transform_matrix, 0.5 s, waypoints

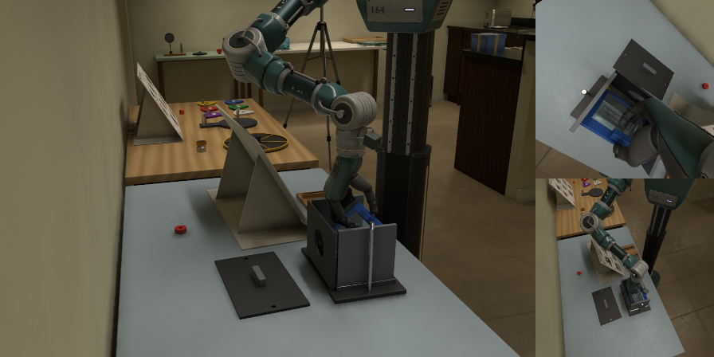R 408 81 128, -39 40 -83, 57 -60 -56, 32, tips 15 23 124, 24 70 125, 7 70 125, -10 40 65, -22 39 60. Base. Camera 1371 460 575, -80 -50 -33, -53 85 -2
matrix: 0.720 0.571 -0.393 0.408 0.694 -0.598 0.402 0.081 -0.006 -0.562 -0.827 0.128; gripper: 0.032; thumb: 0.015 0.023 0.124; index: 0.024 0.070 0.125; middle: 0.007 0.070 0.125; ring: -0.010 0.040 0.065; little: -0.022 0.039 0.060
base: 0.000 0.000 0.000

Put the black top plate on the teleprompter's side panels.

matrix: 0.687 0.698 -0.200 0.498 0.726 -0.661 0.189 -0.010 0.000 -0.275 -0.962 0.272; gripper: 0.036; thumb: 0.015 0.021 0.124; index: 0.024 0.072 0.125; middle: 0.007 0.072 0.125; little: -0.021 0.039 0.059
